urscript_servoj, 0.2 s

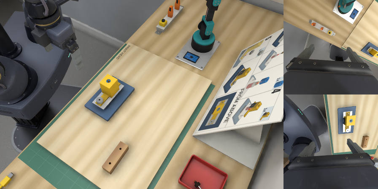R joints -57 0 -24 118 -18 74 154, 291 -128 964, 0 0 -100, 91 -41 0, 110. L joints -8 25 -2 68 -19 89 7, 512 252 1021, 0 0 -100, 0 -100 0, 110. Torso joints 405. Base. Camera 604 -531 1459, -12 53 -84, 98 19 -2
servoj([-0.9867, -0.0063, -0.4111, 2.0636, -0.3067, 1.2932, 2.6847]) # right
rq_move(0) # right
servoj([-0.1363, 0.4351, -0.0366, 1.1928, -0.3325, 1.5529, 0.1154]) # left
rq_move(0) # left
set_torso([0.405])
set_base([0.000, 0.000, 0.0000])

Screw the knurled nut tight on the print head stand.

halt
